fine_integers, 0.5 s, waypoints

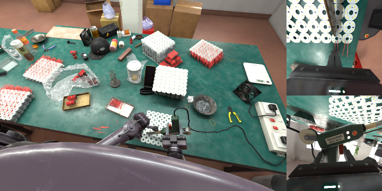R 378 -100 896, 97 5 -22, -12 94 -31, 54. L 342 102 771, 2 16 -99, -100 8 0, 1. Base. Head 12 58. Camera 121 14 1567, 52 11 -85, 21 -98 0
37838,-10037,89603,-3394,17686,-1910,5432,34156,10240,77135,-20468,22157,1595,76,0,0,0,2096,10110

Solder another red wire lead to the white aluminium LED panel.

37817,-10039,89672,-3410,17664,-1925,4454,34098,9841,76573,-20469,22159,1594,1476,-3,-9,-3,2082,10103
